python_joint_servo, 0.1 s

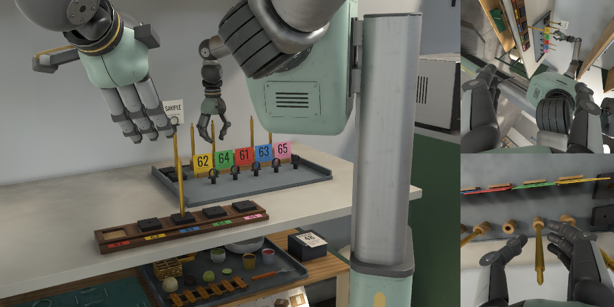R joints 97 70 -117 65 -73 11 44, 477 -633 122, 0 0 -100, 74 67 0, 33, tips 0 -26 144, 23 24 146, 0 24 146, -23 24 146. L joints 55 143 -61 129 -40 85 -132, 206 365 450, 11 -87 -47, 24 -44 87, 126, tips 0 76 145, 23 -74 147, 0 -74 147, -23 -74 147. Torso joints 850. Base. Camera -110 958 527, 30 -91 -27, -95 -31 -3
right.servo_j([1.698, 1.230, -2.038, 1.140, -1.270, 0.184, 0.763])
right.gripper.move(0.033)
right.move_thumb(0.000, -0.026, 0.144)
right.move_index(0.023, 0.024, 0.146)
right.move_middle(0.000, 0.024, 0.146)
right.move_ring(-0.023, 0.024, 0.146)
left.servo_j([0.967, 2.489, -1.071, 2.255, -0.701, 1.481, -2.299])
left.gripper.move(0.126)
left.move_thumb(0.000, 0.076, 0.145)
left.move_index(0.023, -0.074, 0.147)
left.move_middle(0.000, -0.074, 0.147)
left.move_ring(-0.023, -0.074, 0.147)
torso.move(0.850)
base.move(0.000, 0.000, 0.000)

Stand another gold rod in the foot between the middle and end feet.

right.servo_j([1.691, 1.213, -2.041, 1.101, -1.267, 0.197, 0.743])
right.gripper.move(0.021)
right.move_thumb(0.000, -0.015, 0.141)
right.move_index(0.023, 0.019, 0.145)
right.move_middle(0.000, 0.019, 0.145)
right.move_ring(-0.023, 0.019, 0.145)
left.servo_j([0.966, 2.491, -1.071, 2.255, -0.701, 1.482, -2.301])
